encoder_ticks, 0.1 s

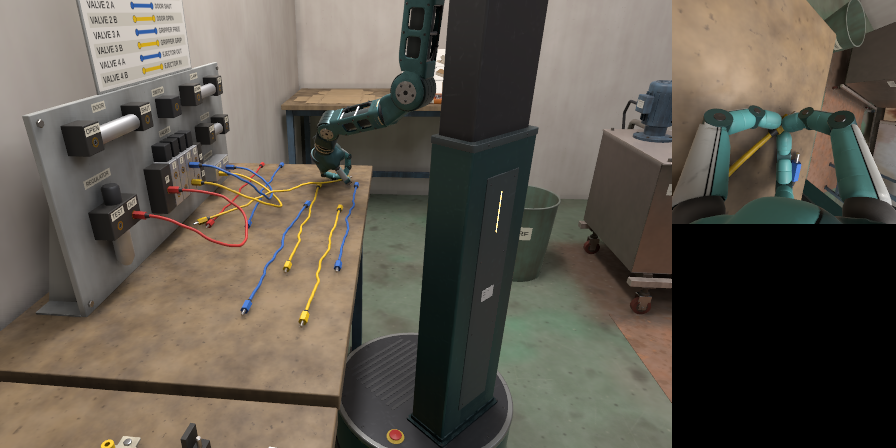R joints -19 -4 77 -32 -45 165, 397 -35 811, 10 -66 -75, -81 -49 33, 9, tips 0 -13 139, 6 3 137, -16 9 138. Torso joints 826. Base. Camera -690 864 1290, 71 -56 -42, -62 -78 -2
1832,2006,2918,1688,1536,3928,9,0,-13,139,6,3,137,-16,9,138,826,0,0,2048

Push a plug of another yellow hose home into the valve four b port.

1832,2005,2911,1687,1543,3933,0,0,-4,131,0,-1,136,-6,2,130,825,0,0,2048
